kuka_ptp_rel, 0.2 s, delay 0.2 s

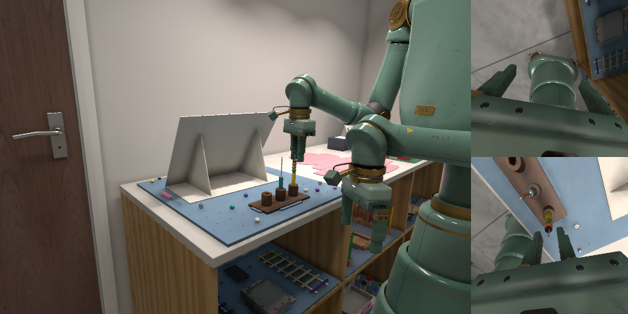R joints 10 3 -9 105 125 148 -64, 380 -210 945, 0 0 -100, 25 -97 0, 26. L joints 5 0 -27 91 40 -115 65, 334 100 848, 0 0 -100, 0 -100 0, 110. Torso joints 494. Base. Camera 657 617 1142, -9 -97 -23, -100 10 0

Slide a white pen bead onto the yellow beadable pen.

R: PTP_REL {A1 -1.43, A2 -0.65, A3 1.66, A4 1.19, A5 -0.94, A6 -0.19, A7 2.38}
